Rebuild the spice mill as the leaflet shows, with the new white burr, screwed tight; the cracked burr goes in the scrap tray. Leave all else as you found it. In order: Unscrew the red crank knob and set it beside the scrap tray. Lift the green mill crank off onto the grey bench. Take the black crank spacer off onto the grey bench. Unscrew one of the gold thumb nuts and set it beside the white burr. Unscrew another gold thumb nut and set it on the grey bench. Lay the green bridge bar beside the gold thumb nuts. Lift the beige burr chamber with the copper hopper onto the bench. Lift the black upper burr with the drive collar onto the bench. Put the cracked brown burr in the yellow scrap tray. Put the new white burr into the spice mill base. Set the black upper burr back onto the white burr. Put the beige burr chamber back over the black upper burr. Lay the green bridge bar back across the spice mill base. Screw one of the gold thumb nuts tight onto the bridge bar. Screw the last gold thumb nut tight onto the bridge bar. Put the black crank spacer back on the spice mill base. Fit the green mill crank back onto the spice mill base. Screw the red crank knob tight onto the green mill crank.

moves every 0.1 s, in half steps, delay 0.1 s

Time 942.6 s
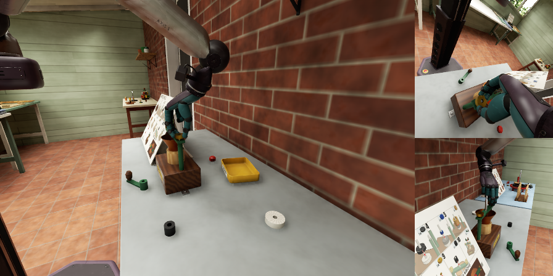C518 R476540390501600501409500540020t514528624i524564626m505563625r490543556l478542551e432437363

R497500501497392501500
R496500501497416501500e506514514
R496502501500430500500e500540460
R496502501500436500500t504524492i498485495m500492497e496580419
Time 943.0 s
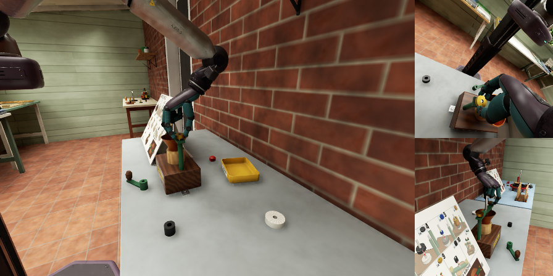C518 R476540390499600500402500480020t513528624i524563626m505562625r490543556l478542551e436438374

R498500499501450498500t502511497i499494498m500497499e495584423
R498500499501468498500t499500500i500501500m500501500e493574441
R500500500t499498500i500504500m500504500
Rt500497500i500505500m500505500
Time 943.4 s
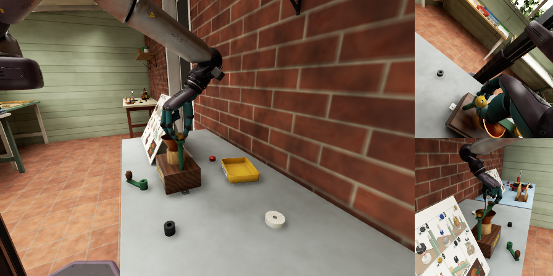C518 R476540390499600500411499454023t513526624i524564626m505563625r490543556l478542551e435449362

Rt501490499i500514499m500513500r500500503l500499503
Rt502490500i500511500m501512501r500499504
Rt502495500m501508500r500498507l501498506
Ri500501500
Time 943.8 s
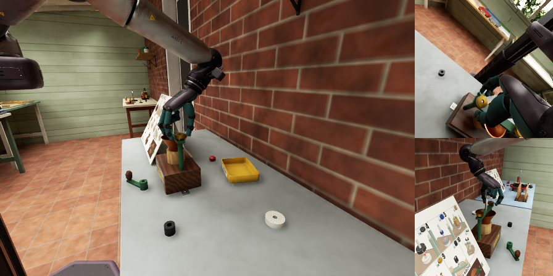C518 R476540390499600500411500454044t514517624i524576626m506575625r490542559l478541553e434452360

Rr500500504l500500503
R497498501500502500500r500500502l500500502
R496498501500536500500m500500501r500500502l500500502e497516489
R496498501500582500500
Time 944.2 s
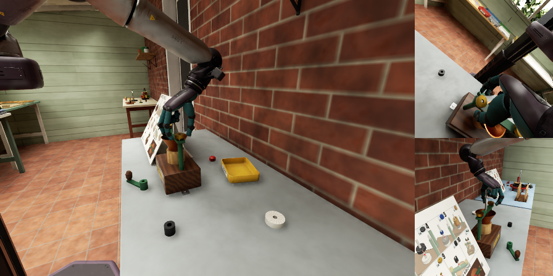C518 R476540390500600500411500455044t515517624i524576626m506576625r490541564l478540558e434452360

R496498499500620500500r500500502
R498498499500638500500e471524432
R498498499500642500500
R498498499500644500500e444510399
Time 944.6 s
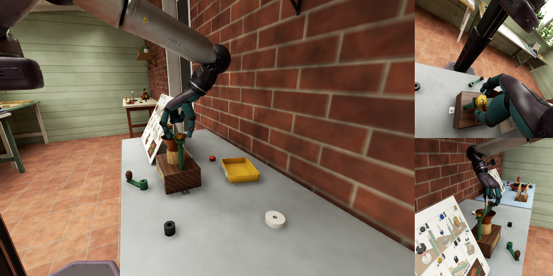C518 R476540390500600500402500518044t515517624i524576626m506576626r490541566l478540559e432455354

R496498499502644501500
R496498499503646499500
R498496499503646499500e409474390
R497496501503646499500
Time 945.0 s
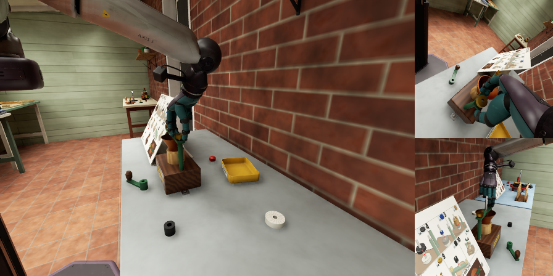C518 R476541390500600499446501584044t515517624i524576626m506576626r490541566l478540559e422456337

R497496501503646499500
R496496501503646499500
R496498501503644499500
R495500503503644499500
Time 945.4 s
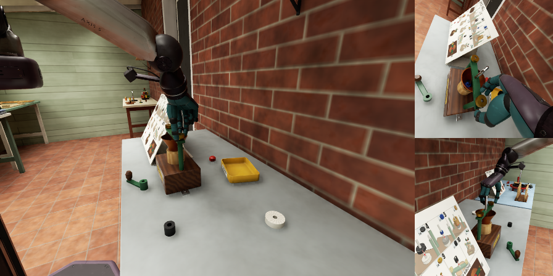C518 R476541390499600499527501596044t515517624i524576626m506576626r490541566l478540559e409446324

R495500503501638498500
R495498503501632498500
R499494497499624496500
R502490492497620495500e553402747
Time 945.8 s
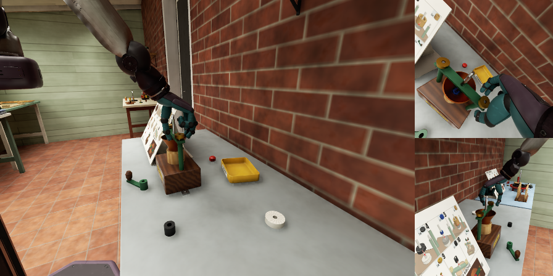C518 R475542392497600501587502550044t515517624i524576626m506576626r490541566l478540559e413419342

R504490489495618496500e536438742
R501490490495608496500e518464724
R500492494494596498500e505484705
R499494496494586498500e494500695
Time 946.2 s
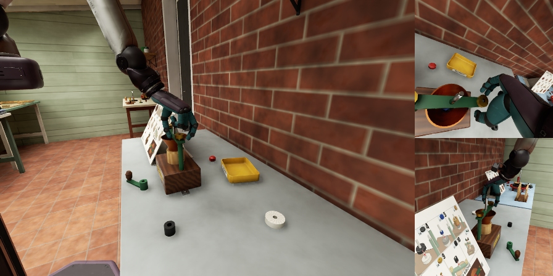C518 R475541391499600501599501487044t515517624i524576626m506576626r490541566l478540559e421406379

R499494497496578499500
R496496499496564499500
R497496501498550499500e475530655
R500496500498542499500e475532626
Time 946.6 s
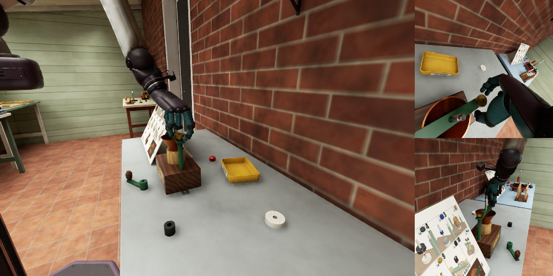C518 R475541390499600500584501446044t515517624i524576626m506576626r490541566l478540559e419407408

R502496501499538497500
R500496500499538497500
R496498499500538500500
R497500497500544500500
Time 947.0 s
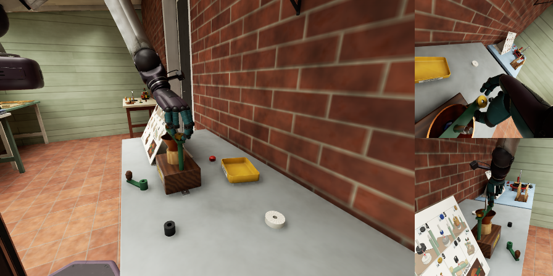C518 R476540391501600500570499429044t515517624i524576626m506576626r490541566l478540559e416411423

R499500497500570500500
R499500497500602500500
R496500499501628503500
R493500502503640503500
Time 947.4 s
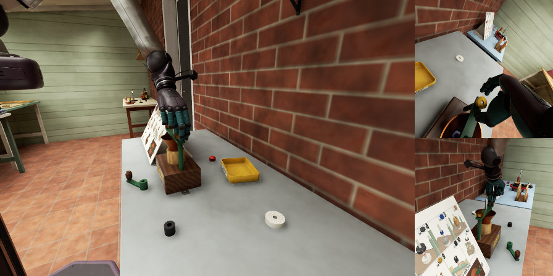C518 R477540390502600499534499406044t515517624i524576626m506576626r490541566l478540559e420411416

R492502504503644503500e557564432
R494500505501644503500e561574400
R496500501501644503500e560584368
R497498497502646501500e550588348
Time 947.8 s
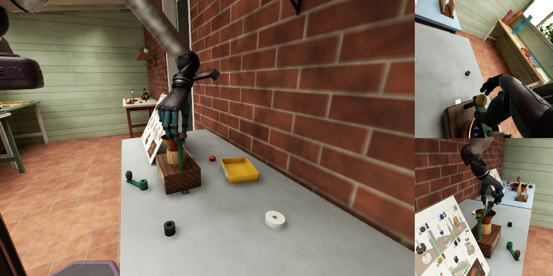C518 R476541391500600500455500411044t515517624i524576626m506576626r490541566l478540559e429420405

R498498493500646500500e534592343
R500498494500646500500e518592340
R500498494499646502500e498588338
R497498495500646500500e482580335
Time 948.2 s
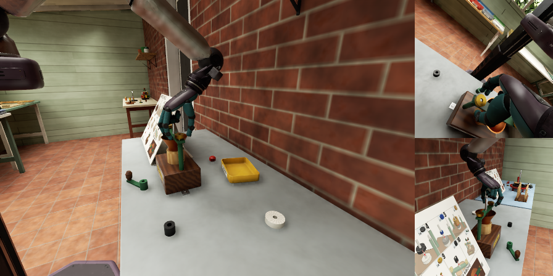C518 R476541391500600500404501473044t515517624i524576626m506576626r490541566l478540559e435434380

R498498493500646500500e461574331
R497498495500646500500e440568328
R497498495500646500500e420568328
R499496497500646500500e405556341
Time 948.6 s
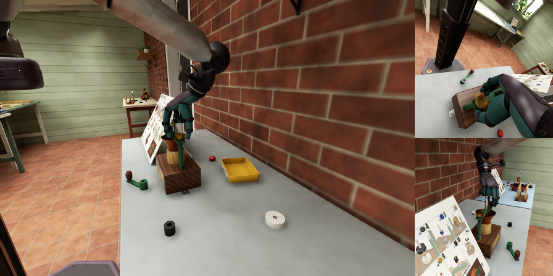C518 R476541390500600500415500553044t515517624i524576626m506576626r490541566l478540559e431447353

R499496497500646500500e397538359
R500496500501646498500
R497496501501646498500
R497496501501646498500
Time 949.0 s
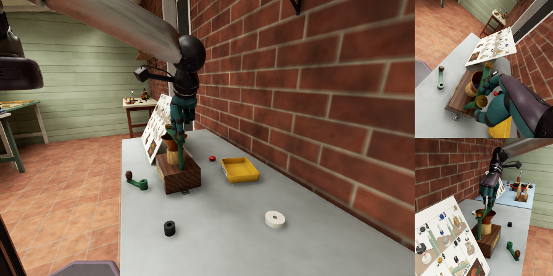C518 R476541390500600499482501598044t515517624i524576626m506576626r490541566l478540559e415453329

R496498501501646498500
R495502503503644499500
R495502503503634497500
R496500501501624496500
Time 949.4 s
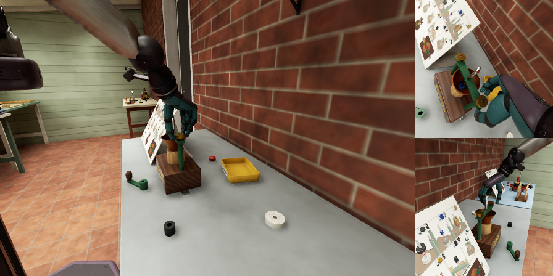C518 R475541390498600499560502580044t515517624i524576626m506576626r490541566l478540559e407436326

R499494496499606496500t500508501i500491500m500491500
R502490492497574495500t500511501i500488500m500487500
R502490492497544495500t500511501i500487500m500487500
R500494494t500512500i500491500m500494500
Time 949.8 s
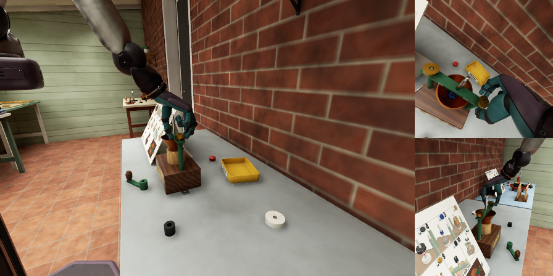C518 R475541391499600500593501536027t515525625i524567626m506567626r490541566l478540559e416412354

Rt500500499i500494500m500500499
Rt500507498i499497499m500495498r500500499
Rt500514495i498493497m500491496r500500497l501500498
Rt501521493i498491496m499488495
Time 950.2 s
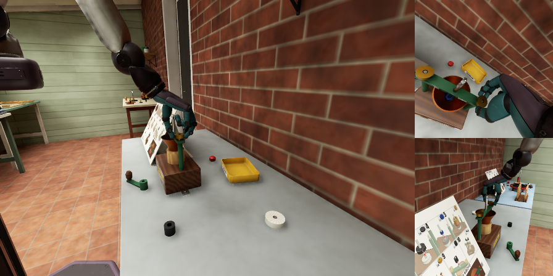C518 R476540390500600500595500531023t516527625i524564626m506565626r490541566l478540559e417409360

Rt501521493i498490496r500500497l501501497
R496498499500474500500r500500497
R496500501502438501500m500489496l500500498
R496500499502408501500r500500497l500500498
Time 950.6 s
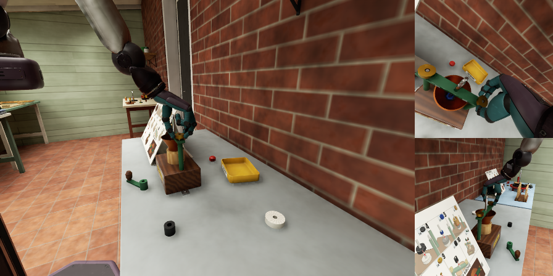C518 R475541391500600500593500538021t516528624i524563625m505564625r490541562l479540556e417410359

R499498497500388500500l500500498e422680281
R499496496501378498500
R501494496501368496500r500501497l500501498e465696397
R501496496503362499500
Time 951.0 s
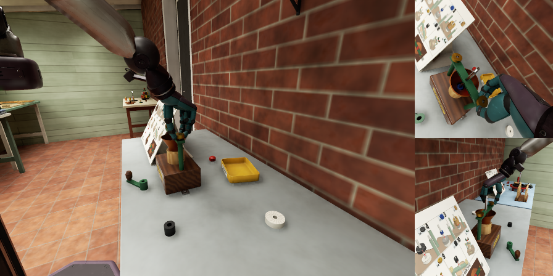C518 R475541390499600499553502585021t515528624i523563625m506564625r490541560l479540554e407433327

R501496498503358499500
R500496500504356501500t500520494r500501498l500501498
R500498500502354501500
R499498502501354503500
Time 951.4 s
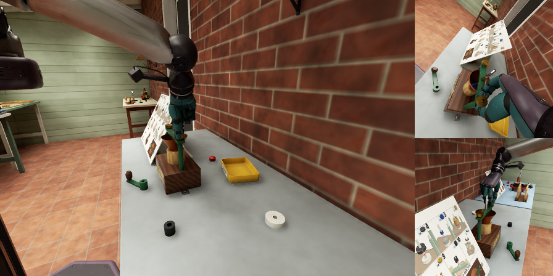C518 R475541390501600500475501597021t517528624i524563625m506565626r490542557l478542551e411456325

R499498502499354502500
R499498502499354502500
R499498504497354501500
R497496503497354501500
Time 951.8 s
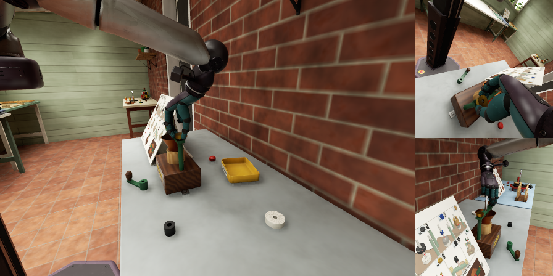C518 R476541390501600501411500546021t516529624i524563625m506565626r490542556l478542551e426460342

R497496503498354499500
R497496503498354499500t499519494r500501500
R497496503497354501500
R497496503497354501500
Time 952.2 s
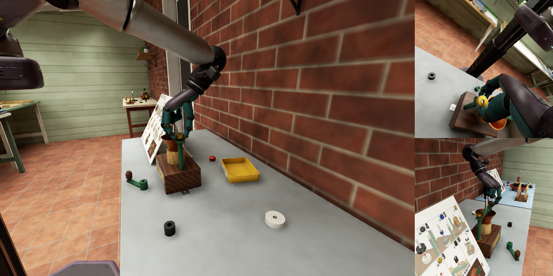C518 R476540390501600501406501466021t516528624i524563625m506564625r490543556l478542551e433456356

R495498503497354501500
R495498503498354499500
R495496503498354499500
R495496503498354499500
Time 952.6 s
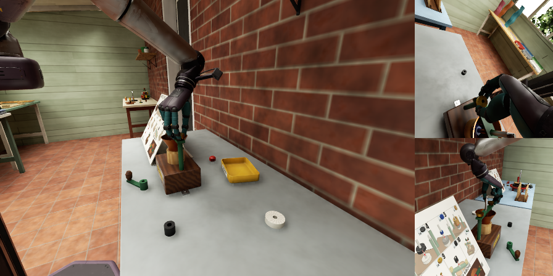C518 R476540390500600501462501408021t516528624i524563625m506564625r490543556l478542551e433447359

R493496502498354499500t498520493m500490496e466434460
R494496500498354499500
R494496500500354500500e448442438
R494496500500354500500
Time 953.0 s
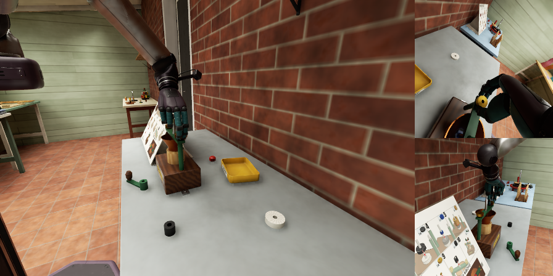C518 R476540390500600500543500410021t515527624i523562625m506564625r490543556l478542551e429437354

R494496500500354500500e433450425
R494496498498354499500
R494498498501354498500e429458434
R494498498501354498500
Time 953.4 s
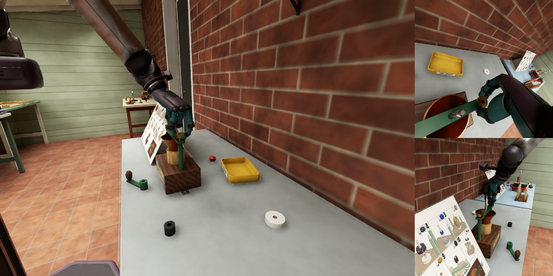C518 R476540391499600500595500470021t515527624i523562625m506564625r490543556l478542551e419428342

R494498498501354498500
R497496497501354498500
R497496497501354498500
R497496497500354500500e531488547
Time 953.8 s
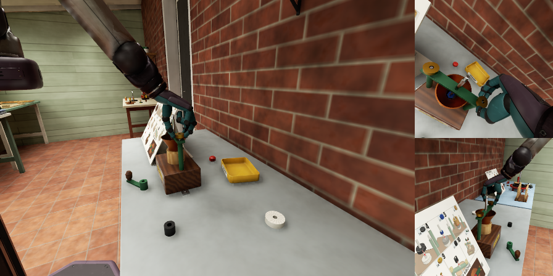C518 R476540391500600500591500541021t515527624i523562625m506564625r490543556l478542551e411420339

R497498497500354500500t499521494i499493498m499491497
R499498497499354502500
R499498497499354502500
R499498497499354502500
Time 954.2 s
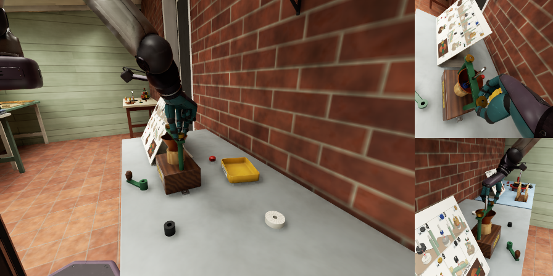C518 R475540390501600500521500598021t515527624i524562625m506564626r490543556l478542551e417421345

R501498498499354502500
R500498500499354502500
R500498500497354501500
R499498502497356501500
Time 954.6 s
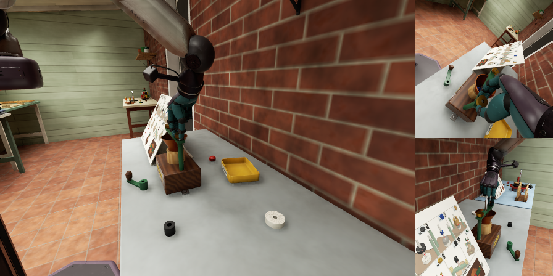C518 R476540390501600501441500581021t515528624i524563625m506564626r490543556l478542551e427432354

R499498502497356501500
R499498504497358501500
R499496504497378501500
R497498503497402501500e510502543
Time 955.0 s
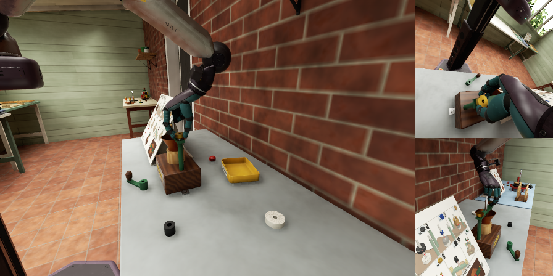C518 R476540390501600501401501513021t515528624i524563625m506564626r490543556l478542551e434438368

R494498505499422502500e503522490
R492500504499430502500i498491497m500489495e498560439
R494498505500440500500t499511498i499495499m500494498e493584416
R497498503498458499500t500502500i500500501m500500501e493578435
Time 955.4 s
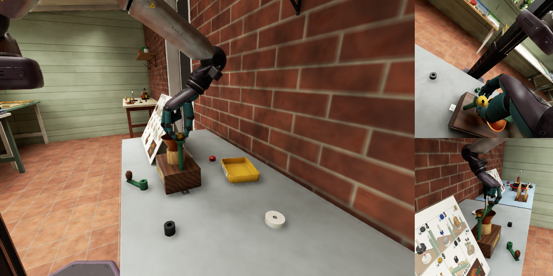C518 R476540390499600501406500467021t515528624i524562625m506564625r490543556l478542551e435441369

R497496503499476497500t500499499i500503500m500503500e494556458
Rt499497500i500504500m500505500
Rt499492499i500510499m500510499r500499502l500499501
Rt499489500i500512500m500511500l500499503
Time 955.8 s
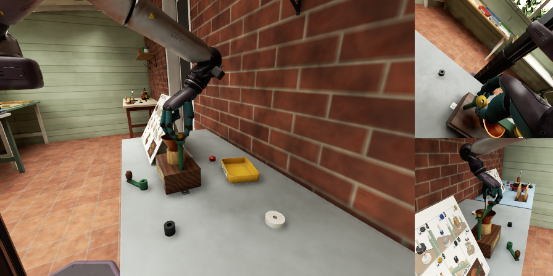C518 R476540390500600501411500454027t515525624i524566625m506568626r490543556l478542551e434451360

Rt500493500i500509500m500507500r500498506l501498506
Rt500497500i500503500r500499504l501499504
Rt500501500
Rr500500502l501499503
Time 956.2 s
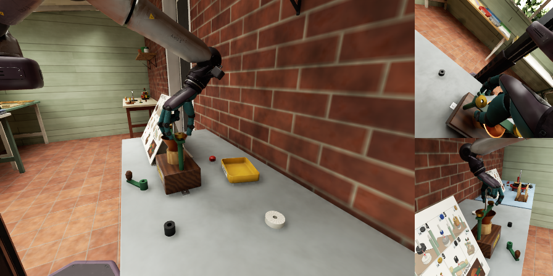C518 R476540390500600500411500453044t515517624i524576625m506576626r490541561l479540556e434452360

R497498501500520500500
R497500501500562500500r500500502
R496500499500604500500r500500502l500500502e489530463
R496500499500628500500
R497498497500638500500r500500502
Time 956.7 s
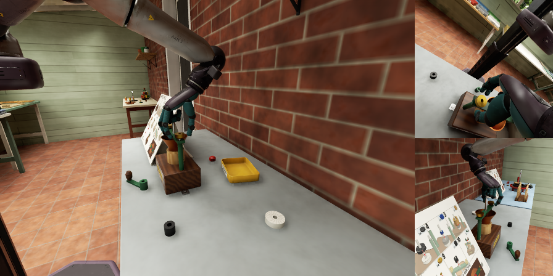C518 R476540390500600500402500479044t515518624i524576625m506576626r490541564l479539559e434453358

R496496499502640501500e453514408
R496496499502640501500r500499501
R496498501502640501500
R497496501502640501500e416482392
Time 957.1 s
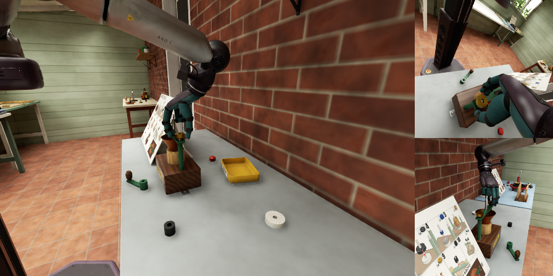C518 R476540390500600499417501555043t515518624i524576625m506576626r490541566l479539560e427456344

R497496501503642499500
R497496501503642499500
R496496501503640499500
R496498501503640499500
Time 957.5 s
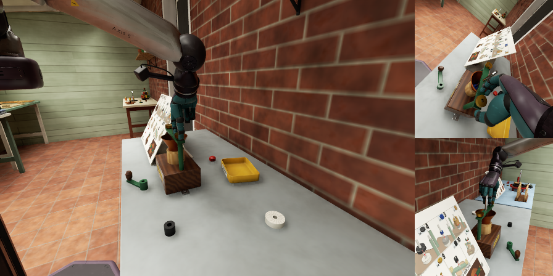C518 R476540390500600499482501598043t515518624i524576625m506576626r490540566l479539560e414451328

R495498503501640498500
R495500503501638498500
R495498503501632498500
R496498501501626496500
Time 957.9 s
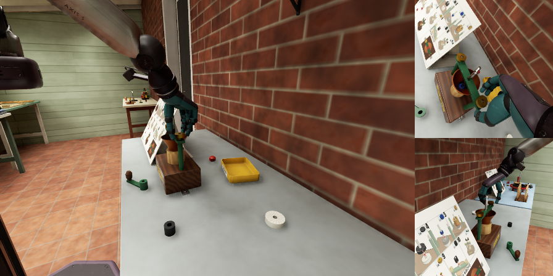C518 R475540390498600499558502581043t515518624i524576625m506576626r490540566l479539560e408431328

R499494497499624496500e562370737
R502492494497624495500
R501490490495618496500
R500492492494610498500
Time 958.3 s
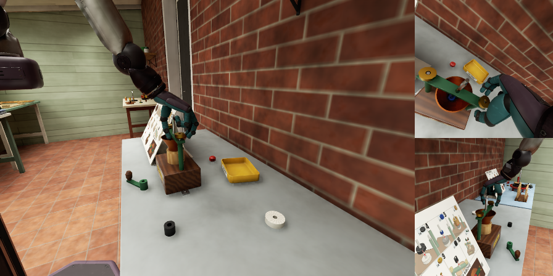C518 R475541391498600502597501523043t515518624i524576625m506576626r490540566l479539560e418409362

R498492493494600498500
R499492496496584499500e491502690
R499494497496568499500e485512663
R496496499496558499500
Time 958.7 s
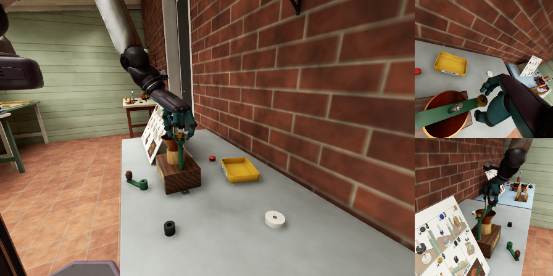C518 R476540390499600501593501464043t515518624i524576625m506576626r490540566l479539560e420405397

R498498499498552499500e478526631
R499496502499550497500e483522587
R502498501499558497500e503510509
R500498500498580499500e523506453
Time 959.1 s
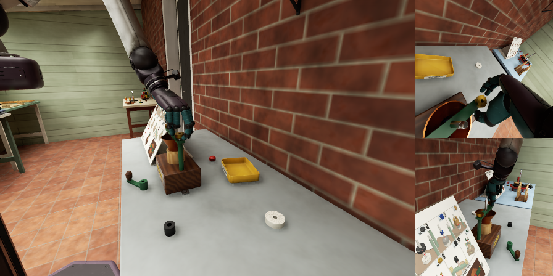C518 R476540390500600500577500437043t515518624i524576625m506576626r490540566l479539560e417409418

R495500496499606502500
R490500499501626503500
R489502503503634503500
R492502504503638503500
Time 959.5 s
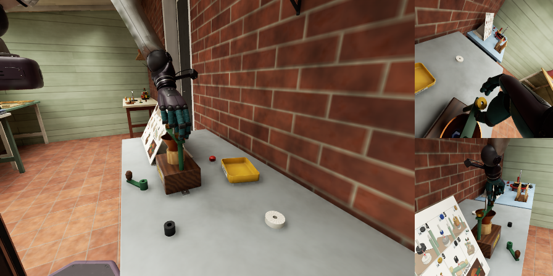C518 R477540390502600499534499406043t515518624i524576625m506576626r490540566l479539560e422411411

R495502503503640503500e554570441
R496500501501640503500e556578407
R496500499501642503500e551584369
R497498497502642501500e543590354
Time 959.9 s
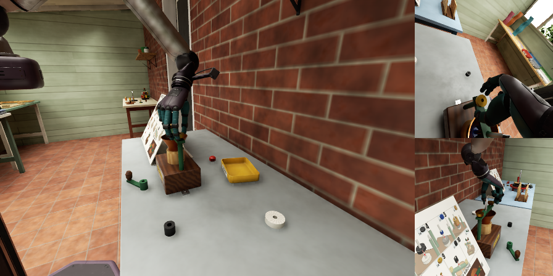C518 R476540391501600500457500410043t515518624i524576625m506576626r490540566l479539560e430421402

R499498496500642500500e527592345
R499498496500640500500e511590344
R498498493499640502500e495588341
R498498493500642500500e476582335
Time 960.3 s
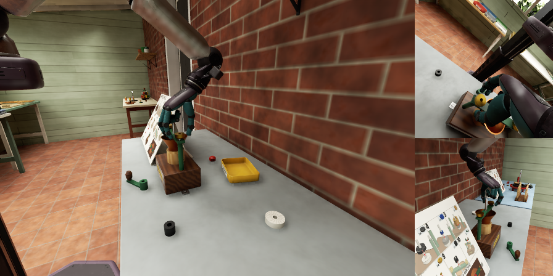C518 R476540391500600500405501469043t515518624i524576625m506576626r490540566l479539560e435435378

R498498493500642500500e456574333
R497498495500642500500e439572334
R497496497500634500500t500507500i500493500m501492499e425568345
R498496499500598500500t500512500i500489500m501487499
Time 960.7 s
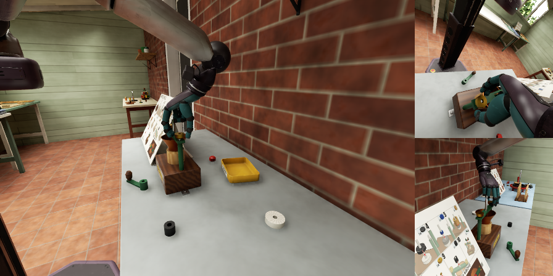C518 R476540390500600500412500547043t515518624i524576625m506576626r490540566l479539560e430448351

R500494500500558500500i500488500m500487499
Rt500511500i500488500m500489500
Rt500498500i500495500m500501500
Rt501506498i499499499m500498499
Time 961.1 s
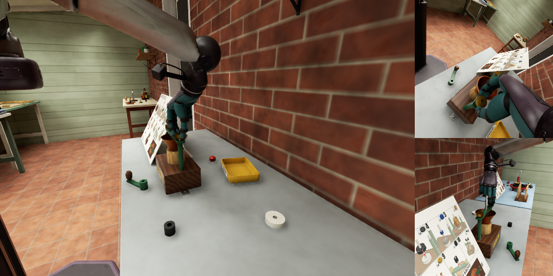C518 R476540390500600500440500580024t515526625i524564626m506565626r490540566l479539560e422453338

Rt501514496i498497498m499496497r500500498l500500498
Rt502519495i498494498m499492497r500500497
Rt501514496i499494498m500494497l501500497
R497500501501472498500t502514496i499492498m500493498r500500497
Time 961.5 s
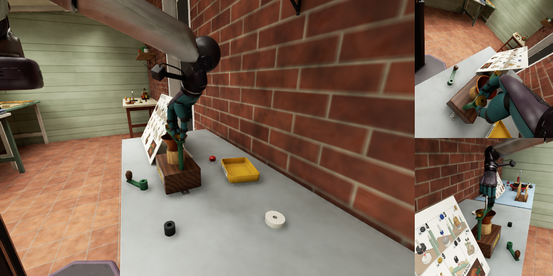C518 R476540390500600500440500580022t515528624i524565625m506564625r490540564l479539558e422453337

R497500501501430498500r500500497l501501497
R497500501500390500500t501515496
R498500499500370500500t501516496i499491498m500493498r500500497l500500498
R498498499497362501500t501518495i498490497m500492497r500500497l500500498
